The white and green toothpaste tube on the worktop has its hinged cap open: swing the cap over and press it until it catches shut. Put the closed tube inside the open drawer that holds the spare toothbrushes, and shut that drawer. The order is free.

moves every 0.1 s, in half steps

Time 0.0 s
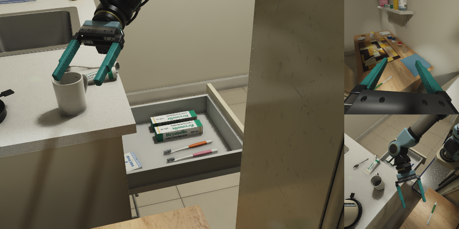C532 R450583414469538413406503534080e542507451

R500498500
R500500513503498499500
R501500532506496500495
R500502559513496500500
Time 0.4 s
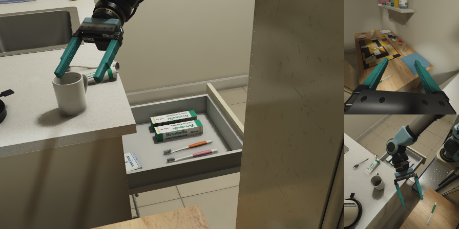C532 R450583417471540413406503533075e541508452

R499504582520494498496
R499504596524492497500
R498506606524490497496
R497508608525490495500
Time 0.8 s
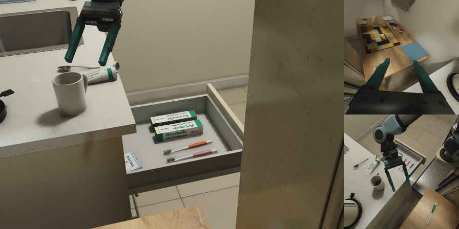C532 R449584440477556420404499527067e538509455

R497512608526492496496
R497514608527494494500
R497516608527494494496
R499520611527496494500
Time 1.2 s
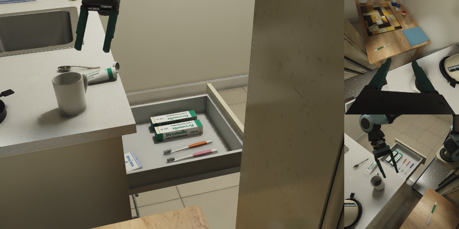C532 R449588464484572432402499522059e532511460

R499524611528496492496
R497526608528496492500
R497530608528498492497
R498532606528500490500
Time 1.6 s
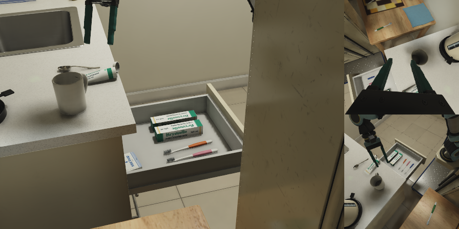C532 R449594488490585448402501520052e525516466

R498534606528500490496
R498536606528500490500
R498540606528502490496e458532520
R497542604528502490500e457534518
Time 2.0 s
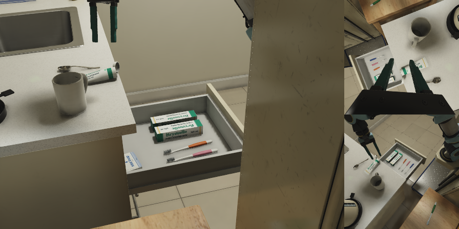C532 R448603511497594466402505521044e516522471

R499542604528502490497
R500540601526504489500
R499538590524504491500
R499530571519504493500
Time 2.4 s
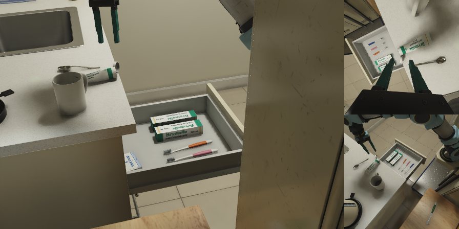C532 R448611532504599484403508524041e507530477

R500520552514504494500
R501510532509502497500
hold
hold
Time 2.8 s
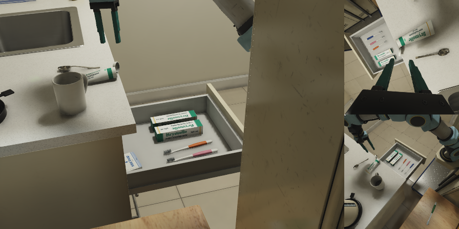C532 R448613537506599489404509526041e504534479

hold
hold
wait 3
R508518496500500500495
R514540496500502500489
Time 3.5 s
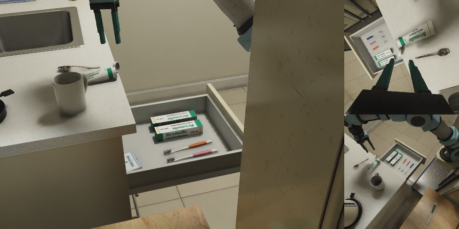C532 R448615537506599489404509526036e505534479

R516556497
R514562496500502500497
R510558495
R508550494500500500497
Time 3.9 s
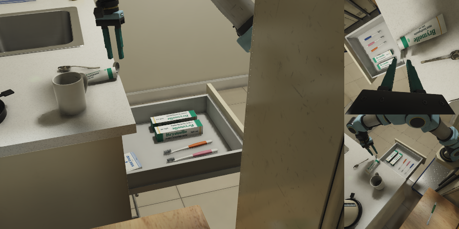C532 R451628536506599489404509527027e503535479

R506540495
R503532497
R503518497
hold
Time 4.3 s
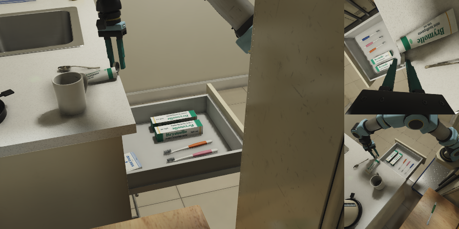C532 R452635535506599488404509527024e502536479

R500498500
R500498500502500501476
hold
R503498499500500500500
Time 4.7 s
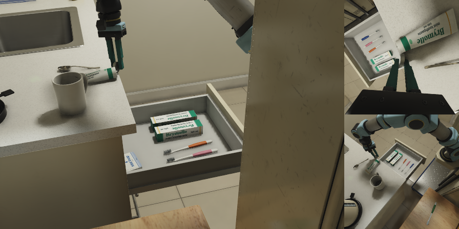C532 R452635535506599489404509527010e502536479

hold
hold
hold
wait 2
R502498501500506500500
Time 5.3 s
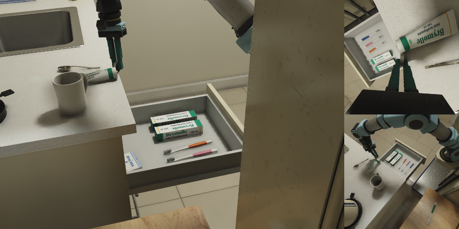C532 R452635535506599489404509527008e502536479

R504498499502512501500
R505498497502520501500
R507498498502526501500
R507498498504530501500
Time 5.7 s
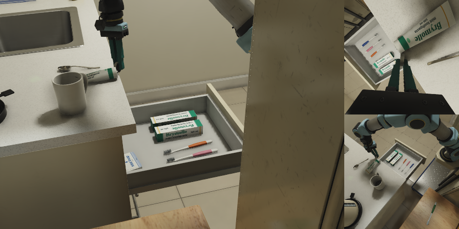C532 R453635535504599490410508543008e502535478

R508498496504534501500
R510498495504536501500
R510498495504538501500
R510498495504538501500
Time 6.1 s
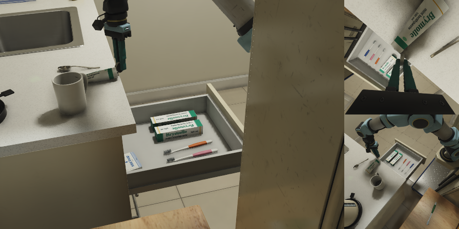C532 R455635534500600492425506566008e504533474

R508498494504538501500
R508498494504538499500
R506498494504538501500
R507498492504538501500
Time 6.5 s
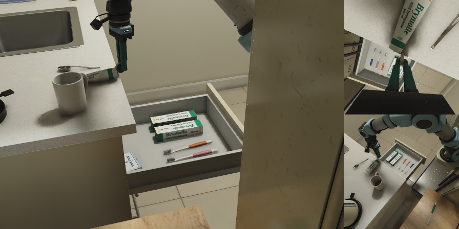C532 R456635533498600495444503583008e504531470

R506498494504538501500
R507500492502538501500
R507498492504538501500e494498473
R505498491504538499500
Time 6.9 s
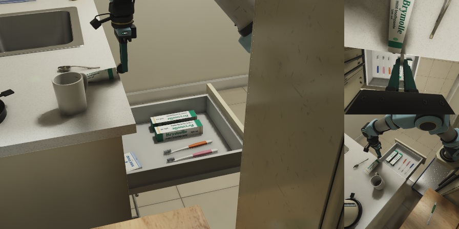C532 R457635531496600499474500597008e504529465

R503498490504538499500
R505500491504538501500
R503500490504538501500
R503500490504538501500
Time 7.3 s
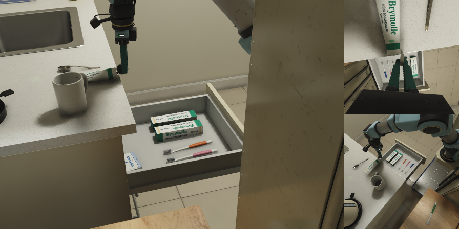C532 R458635529495600502499498600008e503529459

R501498490504536499500
R502494492504534499500
R504484493505528497500
R507464498506516495500
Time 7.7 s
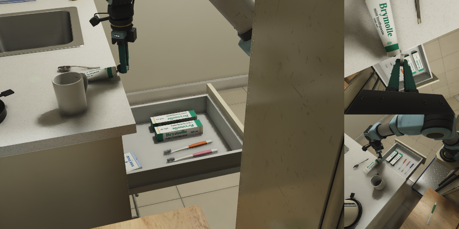C532 R458633527498600508525493597008e502529454

R508448500506504494500
R510448503506500494500
R508460502506500495500
R504478501
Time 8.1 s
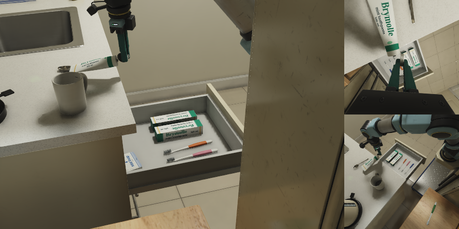C532 R460623528502599512526488596008e504527450

hold
hold
hold
hold
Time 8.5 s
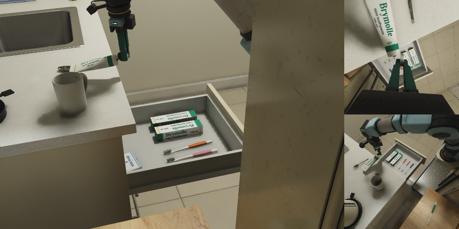C532 R460623528503599512526488596008e504527449

hold
R502500501
hold
hold
hold
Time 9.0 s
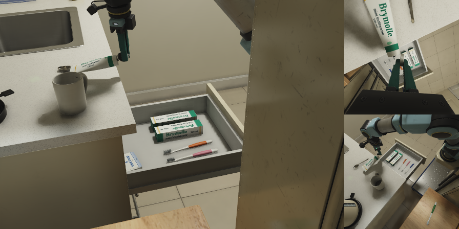C532 R460623528503599512526488596008e504527449

R515494505500494500500
R534492513500488500500
R551488518503484499500
R561486519503478499500
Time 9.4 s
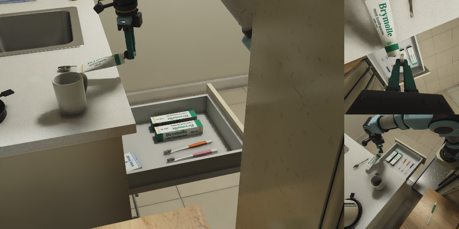C532 R466622531503599513518487597008e508524451

R560486515503472499500
R556488509503468499500
R540492498503464497500
R526494489503462499500
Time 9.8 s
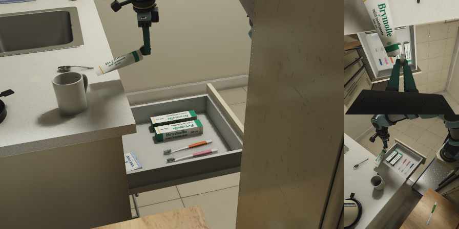C532 R478620532501599515494485599008e518518452

R516496484503462499500
R516496484502464501500
R514496483502464501500
R514496483502462501500
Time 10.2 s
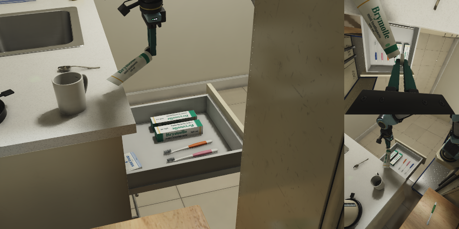C532 R481620529497598517467483593008e526513452

R511498485501462498500
R508500488501464498500
R503502490502464501500
R502504494502464501500
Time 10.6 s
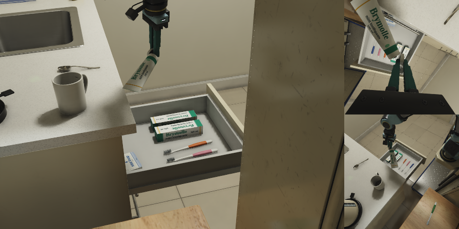C532 R483620526493598517442482580008e533511453

R499504497502462501500
R496506499504462501500
R494508498504464501500
R492514498502464501500
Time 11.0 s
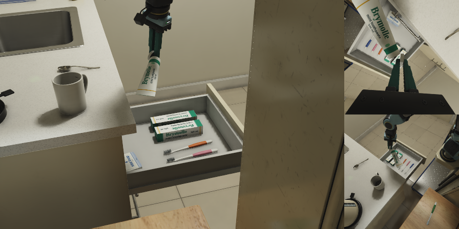C532 R482622526489598518424480562008e535510455

R490534497502464501500
R489556494502464501500
R485578493502470501500
R485594495500476500500
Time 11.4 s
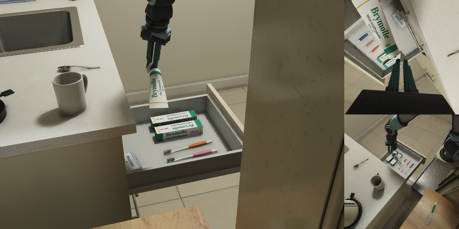C532 R479634525484597516410479538008e530512460

R485600495500480500500
R485602495499484502500
R483602493499484502500
R483600495500486500500
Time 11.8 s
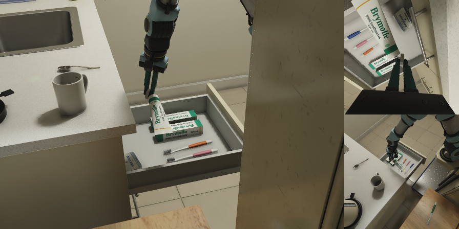C532 R475657524482597514406479525008e518521473

R483600495498488499500
R483600495497492501500
R485594495
R489588494
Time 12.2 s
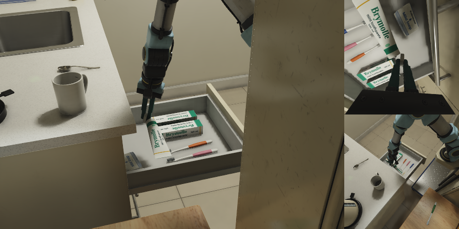C532 R472679523481597512404479519008e510534490

R494578494500500500500
R499566496
R501554496496500499500
R501546498493500496500
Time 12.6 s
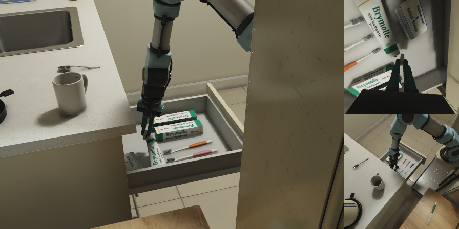C532 R471694522481597512404479519008e507546501

R500538500490500493500
R500532500487502489500
R502528501485502489500
R502526501485500487500
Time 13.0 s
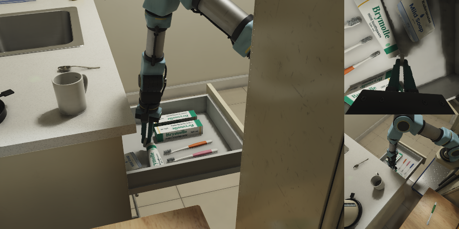C532 R471702522487599504403487522008e499554499

R501522503488500490500
R500516500492500493500
R503506499495502496500
hold
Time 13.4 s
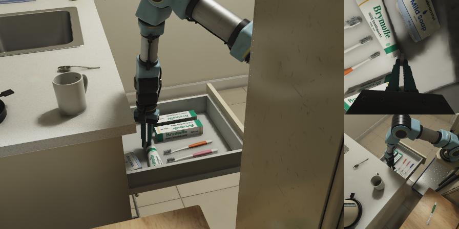C532 R471707523494600496403495523008e494559497

hold
hold
R500500500500500500514
R500500500500500500506
